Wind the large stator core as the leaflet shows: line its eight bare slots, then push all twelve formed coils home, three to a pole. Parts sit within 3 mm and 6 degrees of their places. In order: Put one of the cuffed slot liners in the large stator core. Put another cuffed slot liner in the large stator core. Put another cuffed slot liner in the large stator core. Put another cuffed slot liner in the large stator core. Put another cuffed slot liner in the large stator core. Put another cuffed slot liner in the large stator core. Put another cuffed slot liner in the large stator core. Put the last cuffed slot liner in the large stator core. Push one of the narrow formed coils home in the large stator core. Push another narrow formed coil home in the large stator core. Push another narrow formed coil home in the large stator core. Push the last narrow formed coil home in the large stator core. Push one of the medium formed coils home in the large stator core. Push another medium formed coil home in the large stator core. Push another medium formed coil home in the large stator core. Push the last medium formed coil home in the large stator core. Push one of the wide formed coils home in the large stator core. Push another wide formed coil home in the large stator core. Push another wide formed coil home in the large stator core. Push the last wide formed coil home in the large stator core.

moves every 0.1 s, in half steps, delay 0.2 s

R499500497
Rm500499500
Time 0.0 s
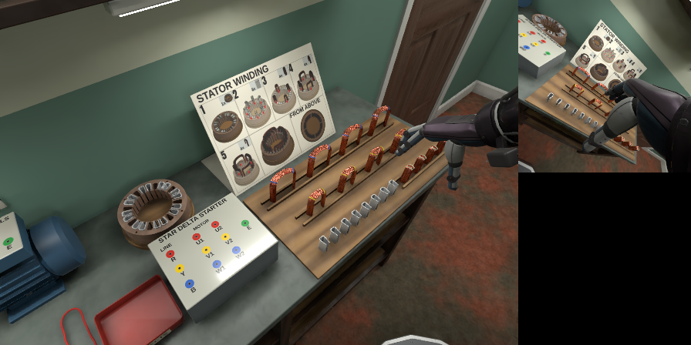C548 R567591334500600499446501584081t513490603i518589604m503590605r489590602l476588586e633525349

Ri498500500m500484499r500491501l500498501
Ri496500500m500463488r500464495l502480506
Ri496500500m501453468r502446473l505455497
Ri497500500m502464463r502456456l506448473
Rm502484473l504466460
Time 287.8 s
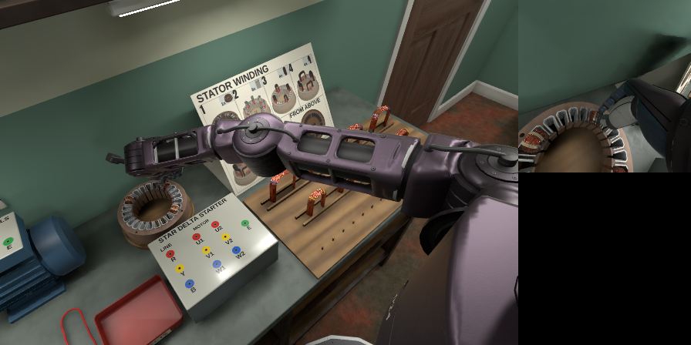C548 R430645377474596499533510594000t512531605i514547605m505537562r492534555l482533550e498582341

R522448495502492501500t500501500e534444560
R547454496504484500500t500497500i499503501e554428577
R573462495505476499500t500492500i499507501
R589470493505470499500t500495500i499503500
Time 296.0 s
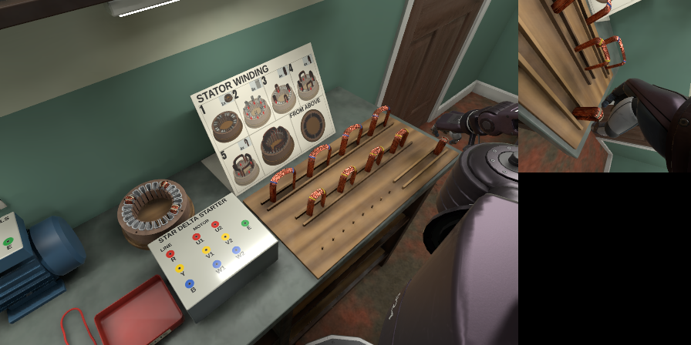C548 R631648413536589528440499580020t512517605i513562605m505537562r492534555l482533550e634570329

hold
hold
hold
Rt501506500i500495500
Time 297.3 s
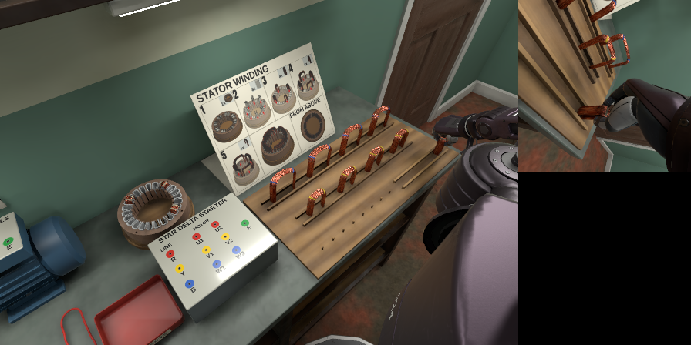C548 R632651413536589528440500580005t513527605i513552606m505537562r492534555l482533550e634572329

Rt500502499i500498499
Rt501506498i501495498m500500499r500500499l500500499
Rm500500498r500500498l500500498
Rt501508498i501494499m500500497
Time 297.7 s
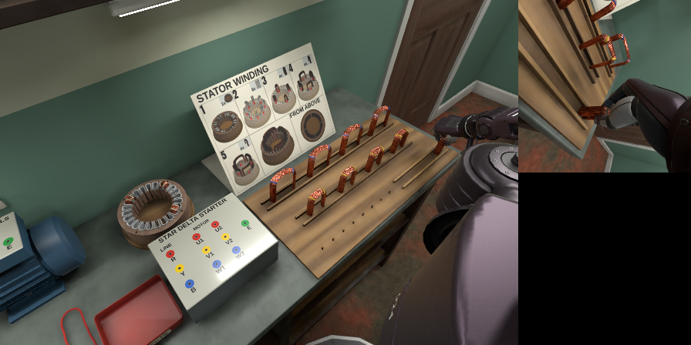C548 R632651413536589528440500580001t512529605i513548606m505537562r492534555l482533550e634572329

Rt500507499r500500498l500500498
hold
Rm500500498r500500498l500501498
hold
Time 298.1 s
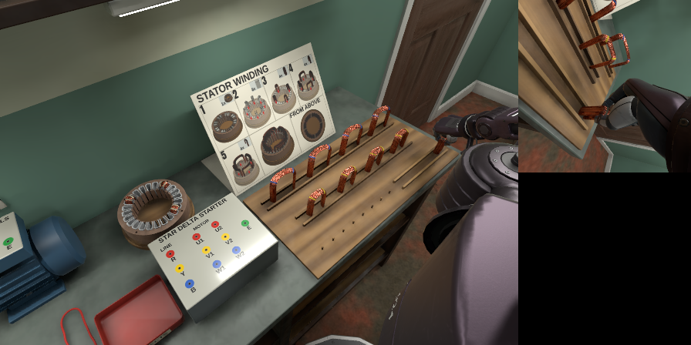C548 R632651413536589528440500580000t512530605i514547606m505537559r492534553l482533548e634572329

hold
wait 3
R497480498
R494460499500498500500
R479444497500496500500
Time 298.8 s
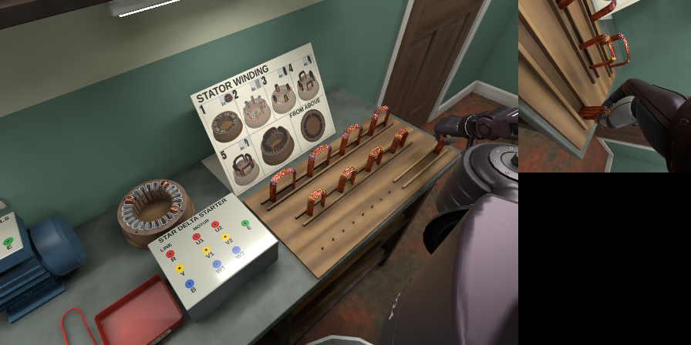C548 R632650413536589528440500580000t512530605i514547606m505537557r492534551l482534546e634572329

R461440495500494500500
R445442490500490500500t502507498r499501500
R433448488500488500500e506486483
R428450487500486500500
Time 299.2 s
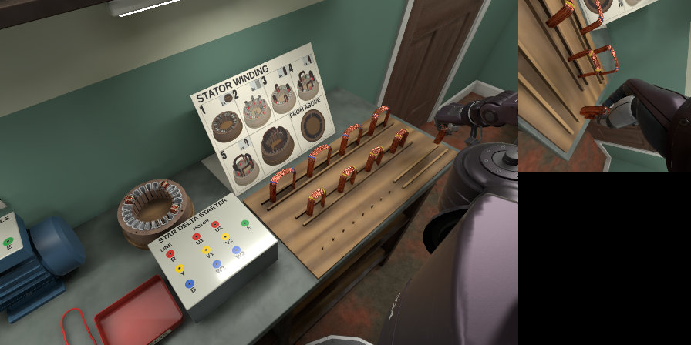C548 R627639412535589529437500577000t512530605i514547606m505537557r492534551l482534546e635564328

R427450489500486500500
R427450489500486500500
R426454488500486500500e498486503
R420468485500482500500
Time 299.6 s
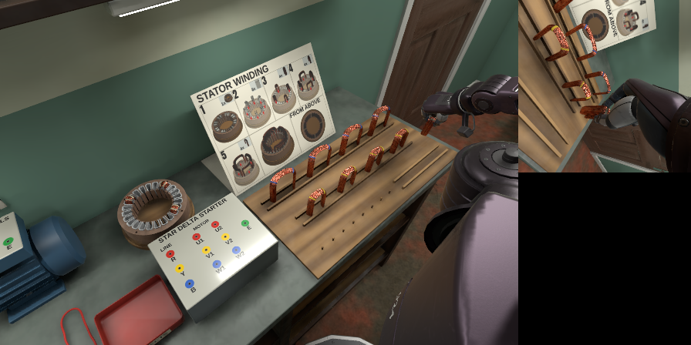C548 R612628410532589532429500571000t513530605i514547606m505537557r491535551l482534546e636560324

R418486481500480500500
R415496482500478500500
R415498482499478502500e491510523
R414498483499476502500
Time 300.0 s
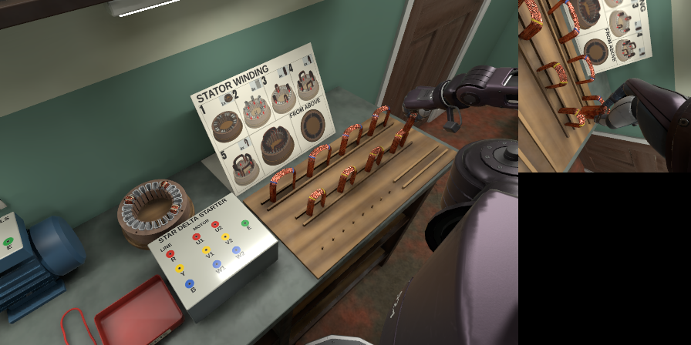C548 R596623407528589536421500561000t513530605i514547606m505537557r491535551l482534546e635559325

R416496484500476500500
R413498485500478500500
R412500484500478500500e482516541
R413500482500478500500t500507498
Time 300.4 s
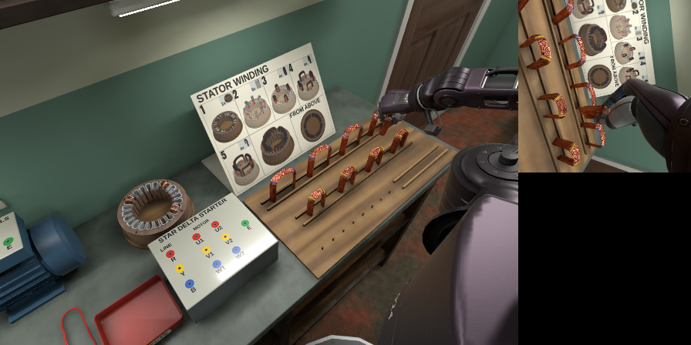C548 R578622404521589540412500547000t513530605i514547606m505537557r491535551l482534546e633560331

R414498483500476500500
R415498482500476500500
R416500480500478500500
R416498477500476500500
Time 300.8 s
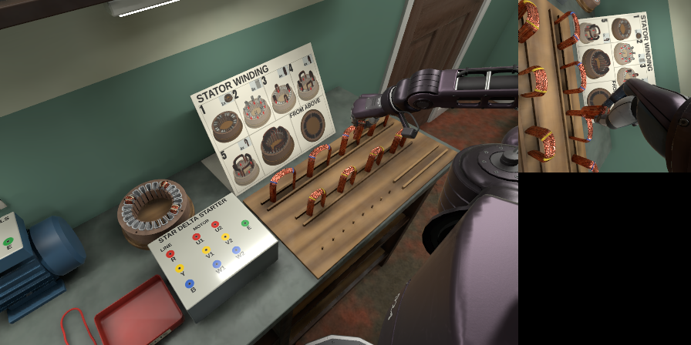C548 R560622401514589543405500531000t513530605i514547606m505537557r491535551l482534546e629563339

R417498476499474502500
R418500474499474502500e464512544
R419502472500472500500
R420500470500472500500
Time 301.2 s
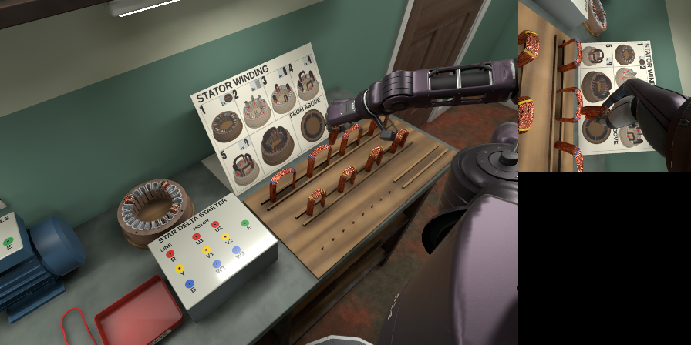C548 R544622398507589545401500516000t513530605i514547606m505537557r491535551l482534546e622564349

R420498470500472500500
R418498469500472500500
R418498469500472500500
R421498469500472500500
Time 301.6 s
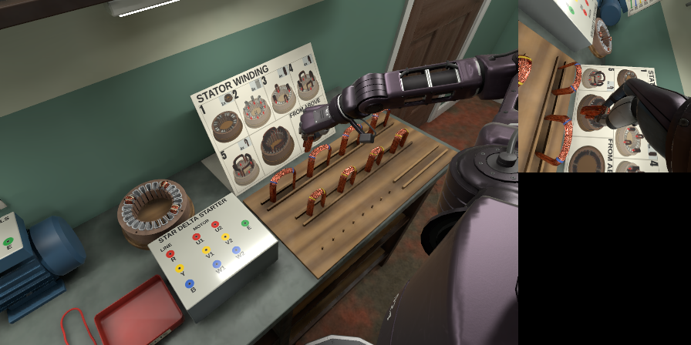C548 R525622391497589545400500493000t513530605i514547606m505537557r491535551l482534546e613566359

R421498469502472501500
R424500471502474501500e440504534
R431500475499476502500
R445498479499482502500
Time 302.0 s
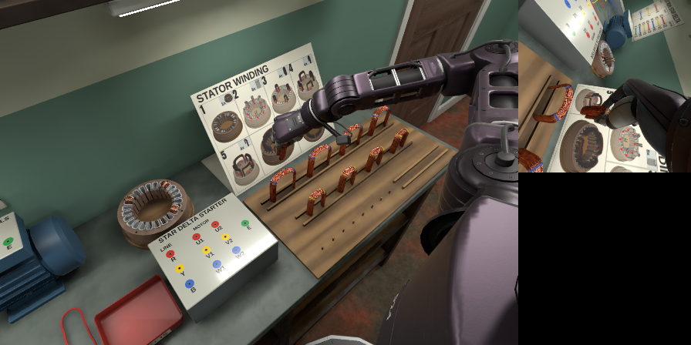C548 R508622385488589544404500473000t513530605i514547606m505537557r491535551l482534546e601569368

R463498485500488500500
R482496491500494500500
hold
hold
